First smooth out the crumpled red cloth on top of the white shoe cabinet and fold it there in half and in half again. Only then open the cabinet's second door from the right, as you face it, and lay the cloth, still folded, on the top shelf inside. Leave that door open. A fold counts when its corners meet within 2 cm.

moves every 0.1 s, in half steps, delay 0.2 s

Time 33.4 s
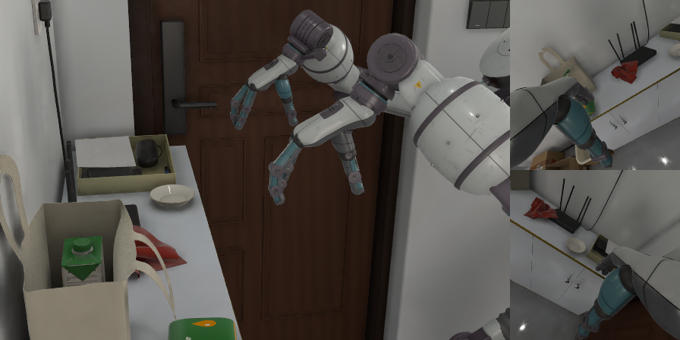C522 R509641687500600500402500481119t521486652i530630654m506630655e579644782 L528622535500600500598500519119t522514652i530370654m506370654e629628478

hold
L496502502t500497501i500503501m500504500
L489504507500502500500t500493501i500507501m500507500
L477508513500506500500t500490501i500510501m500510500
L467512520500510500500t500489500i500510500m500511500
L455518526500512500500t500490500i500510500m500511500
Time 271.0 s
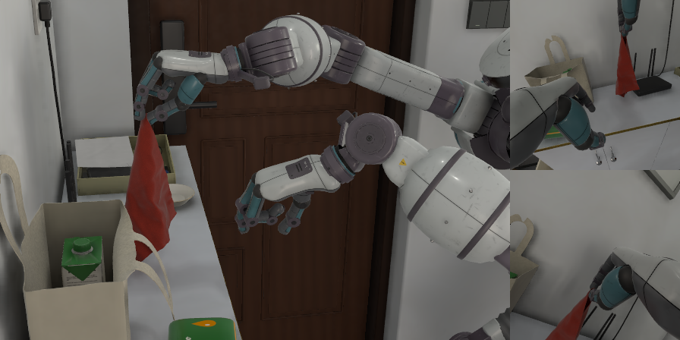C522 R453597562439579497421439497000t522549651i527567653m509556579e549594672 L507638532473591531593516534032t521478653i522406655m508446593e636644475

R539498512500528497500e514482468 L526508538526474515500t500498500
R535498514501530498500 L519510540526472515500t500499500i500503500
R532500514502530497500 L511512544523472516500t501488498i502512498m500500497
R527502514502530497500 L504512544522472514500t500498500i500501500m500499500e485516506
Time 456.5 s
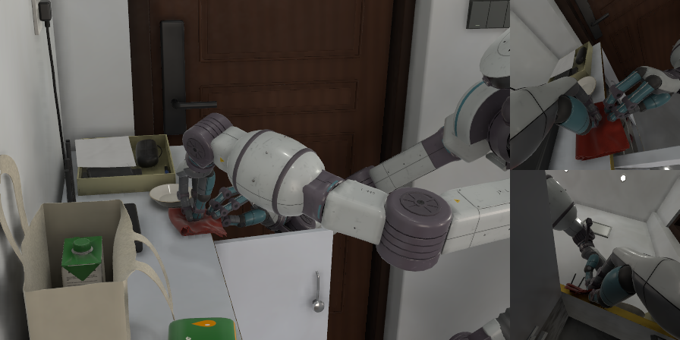C522 R480677624415510449492400495000t520546654i530563655m508562655e587715752 L469675618500600501548501412000t519443651i530436654m506436653e570640533

L498484499t505488494i499509495m500501498
R502498501 L500466500t503510501i500493500m500491501
R505494504 L501452498t504520502i501485501m500485501
R510484510 L502444491t503524503i500482501m500487501e499464502
R516476515 L502442481i500487501m500488501
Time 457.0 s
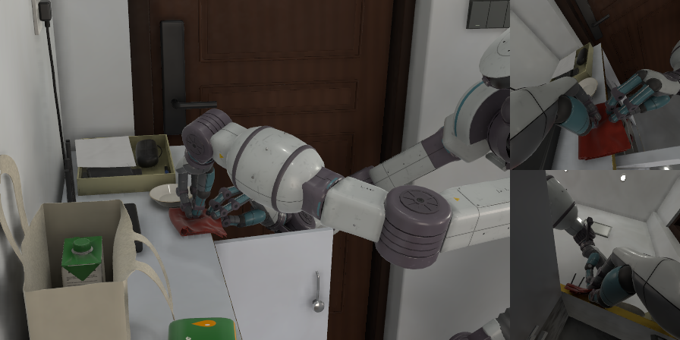C522 R480677624415510449492400495000t520546654i530563655m508562655e587715752 L469671618500600501548500412000t518443650i529434654m506434653e570638534

R523468523 L505442471
R528464526501502498500 L507446465500496500500m500496500
R530476530504506495500e514472541 L507448455500488500500
R533494533505508491500 L509452446498480499500
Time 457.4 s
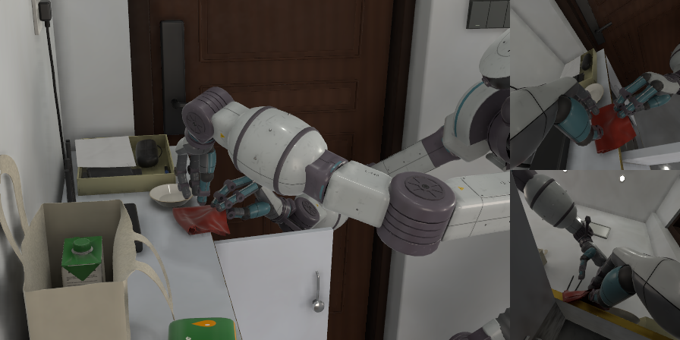C522 R484672628415510449492400495000t520546654i530563655m508562655e588714756 L469659615500600501548501412029t521466653i529417655m506418655e571632533

R533512539507512488500 L512454436497474500500
R533528539507514485500 L514458430499468502500e538470444
R525544530505512486500 L511462430500468500500e536470450
R514560518506510489500e522504514 L509468436500470500500e535474459
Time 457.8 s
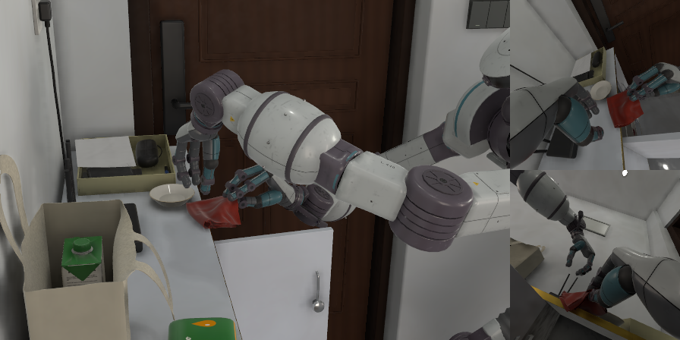C522 R491671635413517455485401492000t520546654i530563655m508562655e592708765 L472648603500600500560500420030t522467653i529417655m506417654e576626525

R501574508503508492500e520514500 L507478445498474499500
R494582501504506495500e520524490 L508480451500478500500
R495590496504504495500e519534485 L510488455500480500500
R494580495501502496500e517530485 L507484458500482500500
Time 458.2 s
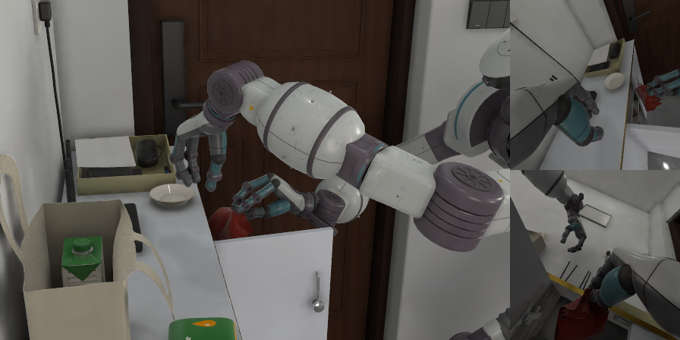C522 R494683641411526462476403490000t520546654i530563655m508562655e597709768 L474641589500600500576500435030t522467653i529417655m506417654e584620515

R496560495500502497500e511522486 L504488468500486500500
R497538498501502498500 L503494480498490499500
R497518500 L502498491
R500506500501500498500
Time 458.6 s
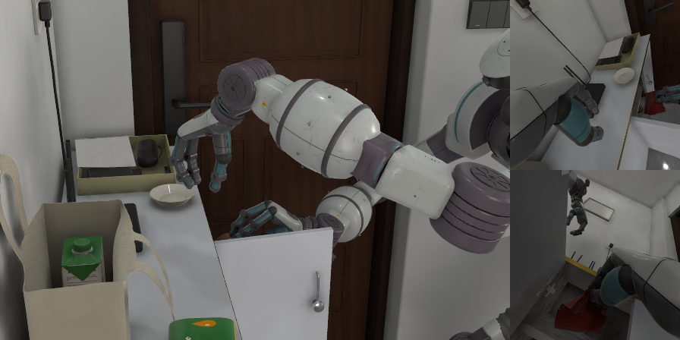C522 R493700640411529464473404490000t521546654i530563655m508562655e601715765 L476638580500600500584500446030t522467653i529417655m506417654e588618510

hold
hold
hold
hold
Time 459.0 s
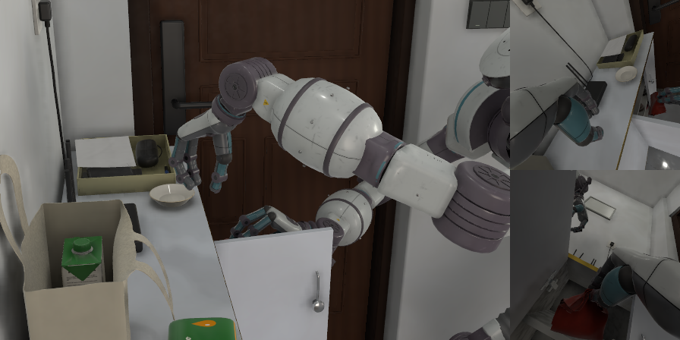C522 R493703640411530465473404489000t521546654i530563655m508562655e601716765 L476638579500600499585499448030t522467653i529417655m506417654e589618509

hold
R499498502 L499500502
hold
hold
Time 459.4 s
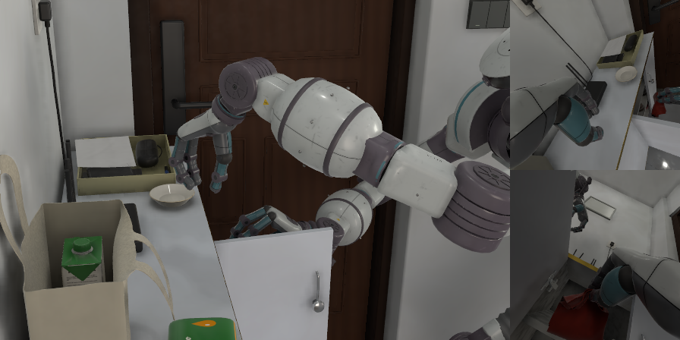C522 R493703640411530465473404489000t521546654i530563655m508562655e601716765 L476638579500600499585499448030t522467653i529417655m506417654e589618509

hold
hold
hold
hold
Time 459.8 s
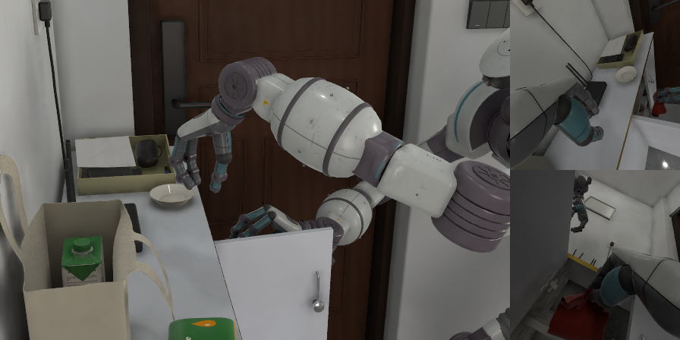C522 R493702640411530465473404489000t521546654i530563655m508562655e601715765 L476638579500600499585499448030t522467653i529417655m506417654e589618509

hold
hold
hold
hold
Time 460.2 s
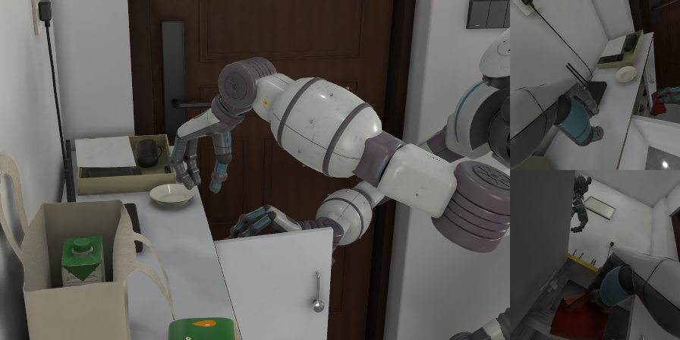C522 R493702640411530465473404489000t521546654i530563655m508562655e601715765 L476638579500600499585499448030t522467653i529417655m506417654e589618509

hold
hold
hold
hold
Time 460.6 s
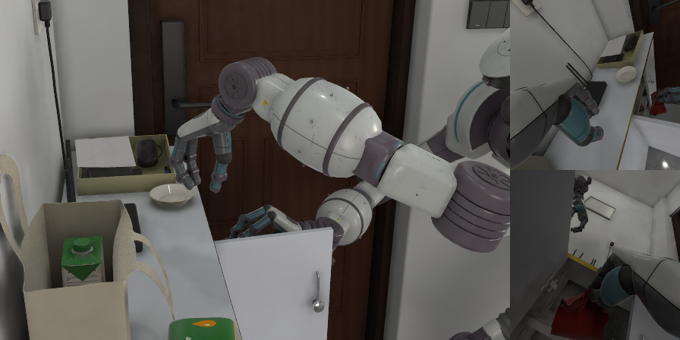C522 R493702640411530465473404489000t521546654i530563655m508562655e601715765 L476638579500600499585499448030t522467653i529417655m506417654e589618509

hold
hold
hold
hold
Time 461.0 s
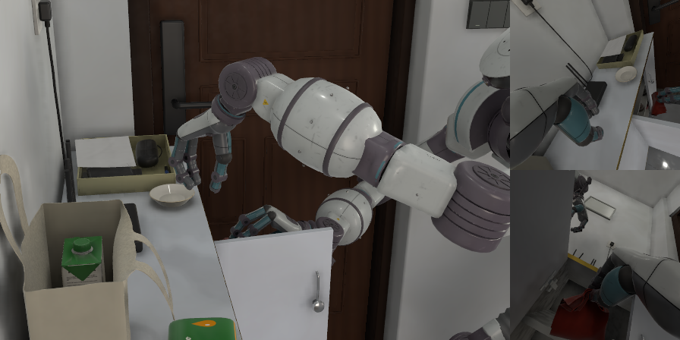C522 R493702640411530465473404489000t521546654i530563655m508562655e601715765 L476638579500600499585499448030t522467653i529417655m506417654e589618509

hold
hold
hold
hold
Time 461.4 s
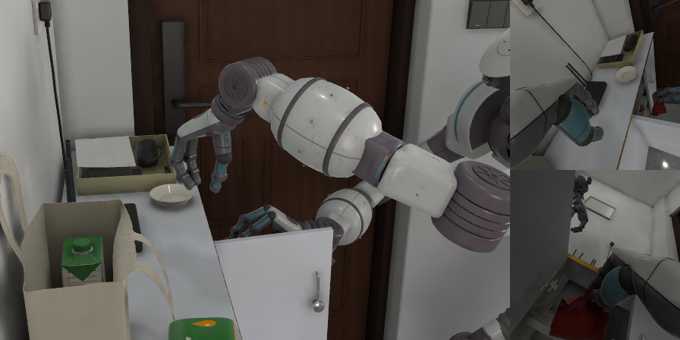C522 R493702640411530465473404489000t521546654i530563655m508562655e601715765 L476638579500600499585499448030t522467653i529417655m506417654e589618509

hold
hold
R498500499
R488500496499500502500
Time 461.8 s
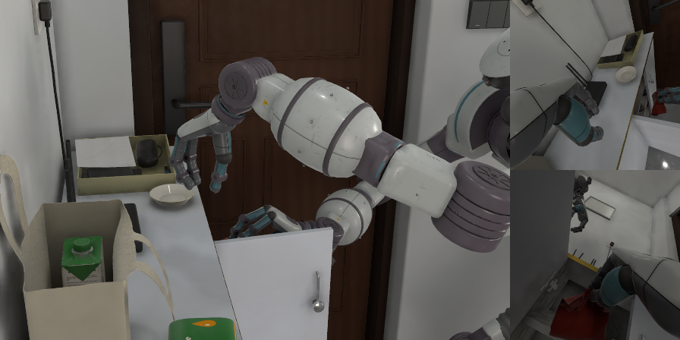C522 R493702640411530465473404489000t521546654i530563655m508562655e601715765 L476638579500600499585499448030t522467653i529417655m506417654e589618509

R472500494498500506500
R450502486494500511500 L499500502
R431502482495500514500e468520450
R419504478495500514500e456514443
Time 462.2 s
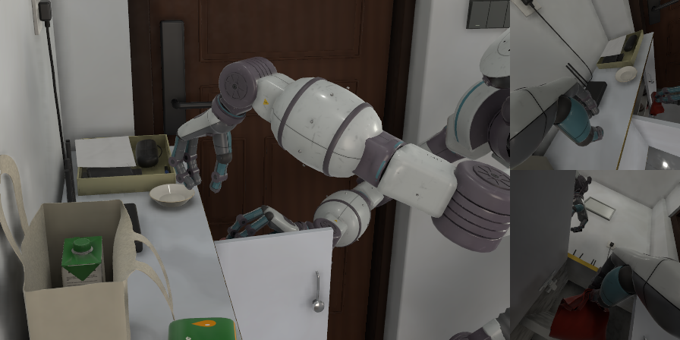C522 R490702639411528465475404490000t521546654i530563655m508562655e600717763 L476638579500600499585499448030t522467653i529417655m506417654e589618509

R414502477496500512500e451508442
R414502477497500508500e451502442
R413502478e450496444
R413502481499502502500e450490446
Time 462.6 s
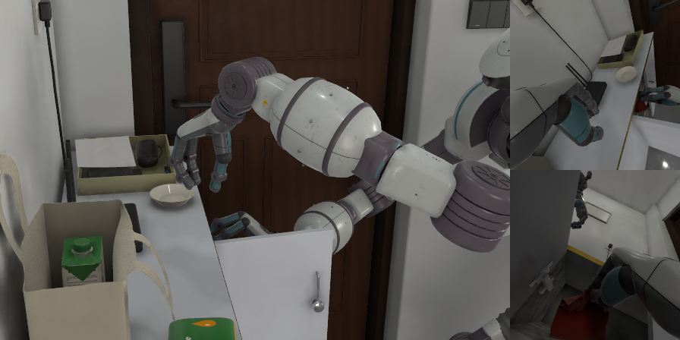C522 R473702634408517463484401494000t521546654i530563655m508562655e592720751 L476638579500600499585499448030t522467653i529417655m506417654e589618510

R415502482
R418502482500500500500
R423502486
R426502488
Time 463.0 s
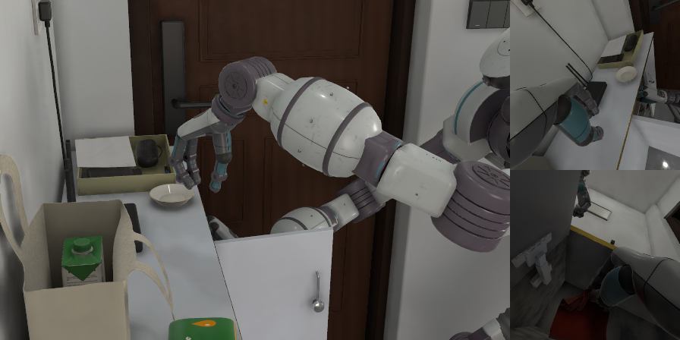C522 R454702629408514464487401495000t521546654i530563655m508562655e581718739 L476637579500600499585499448030t522467653i529417655m506417654e589617510

R430502489
R440504489501500496500
R451504495502500494500
R472508501503502492500
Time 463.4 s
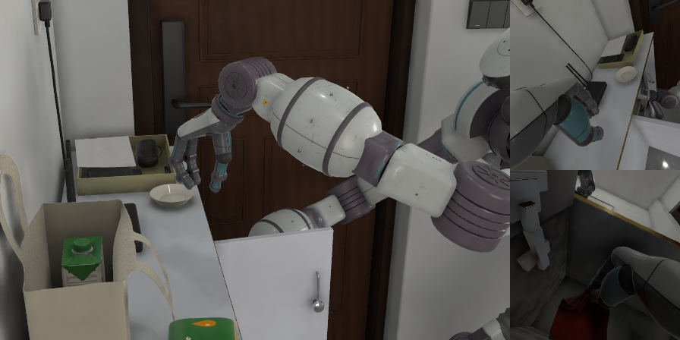C522 R437703626408514463487401495000t521546654i530563655m508562655e571714728 L476638579500600499585499448030t522467653i529417655m506417654e589617510

R491516508505502491500
R503522512504500488500
R506524515507500485500
R506528515507500485500
